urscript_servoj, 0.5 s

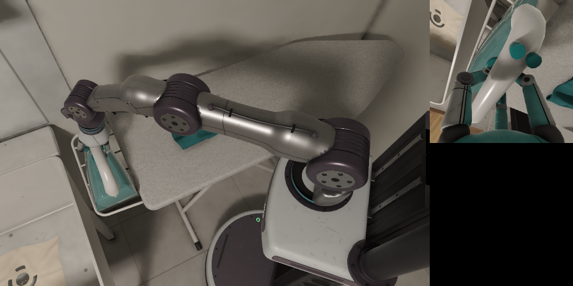R joints -1 79 39 55 136, 600 15 975, 12 0 -99, -70 -71 -8, 1, tips 0 -14 121, 4 3 121, -2 1 120. Torso joints 805. Camera 222 346 1782, 10 -49 -87, -95 -30 6
servoj([-0.0249, 1.3825, 0.6779, 0.9599, 2.3768])
rq_move(254)
set_thumb([0.000, -0.014, 0.121])
set_index([0.004, 0.003, 0.121])
set_middle([-0.002, 0.001, 0.120])
set_torso([0.805])

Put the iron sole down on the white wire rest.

servoj([-0.0253, 1.4098, 0.6561, 0.9507, 2.3777])
rq_move(196)
set_thumb([0.001, 0.000, 0.113])
set_index([-0.031, -0.012, 0.081])
set_middle([0.029, -0.007, 0.091])
